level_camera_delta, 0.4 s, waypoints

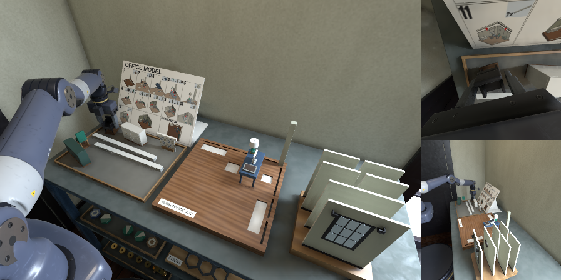R -455 611 821, 0 100 0, 98 0 -19, 62. Base. Camera 660, 1 65 76, 100 -1 0

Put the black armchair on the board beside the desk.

R500501500500500500496 B500500500
